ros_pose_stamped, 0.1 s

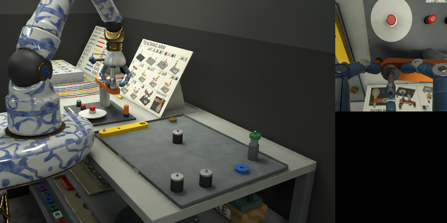R 416 316 124, -2 0 -100, 49 87 -1, 39, tips 0 -28 132, 24 13 133, -24 14 132. Base. Camera -82 -987 499, 47 82 -32, 87 -49 3
pose: {position: {x: 0.4160, y: 0.3159, z: 0.1245}, orientation: {x: -0.251, y: -0.968, z: 0.002, w: 0.008}}
gripper: {position: 0.0395}
thumb: {thumb_x: 0.0000, thumb_y: -0.0276, thumb_z: 0.1316}
index: {index_x: 0.0240, index_y: 0.0134, index_z: 0.1325}
middle: {middle_x: -0.0245, middle_y: 0.0139, middle_z: 0.1321}
base: {forward: 0.0000, left: 0.0000, turn_left: 0.000}

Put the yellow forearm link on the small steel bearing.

gripper: {position: 0.0427}
thumb: {thumb_x: 0.0000, thumb_y: -0.0295, thumb_z: 0.1324}
index: {index_x: 0.0253, index_y: 0.0139, index_z: 0.1325}
middle: {middle_x: -0.0259, middle_y: 0.0147, middle_z: 0.1320}
base: {forward: 0.0002, left: 0.0002, turn_left: 0.000}
